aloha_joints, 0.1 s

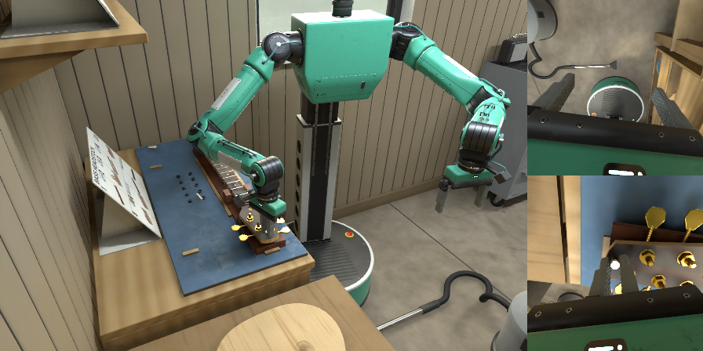R joints 29 47 -32 96 53 -97 85, 565 -384 87, 1 -1 -100, -86 -52 -1, 14. L joints 68 21 -66 72 66 -98 45, 701 131 197, 0 0 -100, 0 -100 0, 110. Torso joints 787. Base. Camera 1442 -556 833, -84 16 -52, 20 98 -2
[1.190, 0.372, -1.149, 1.264, 1.146, -1.711, 0.787, 1.00, 0.508, 0.812, -0.562, 1.677, 0.921, -1.699, 1.490, 0.13, 0.787, 0.000, 0.000, 0.000]

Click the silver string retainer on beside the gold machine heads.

[1.192, 0.370, -1.149, 1.260, 1.146, -1.712, 0.786, 1.00, 0.502, 0.807, -0.566, 1.670, 0.917, -1.691, 1.489, 0.00, 0.786, 0.000, 0.000, 0.000]
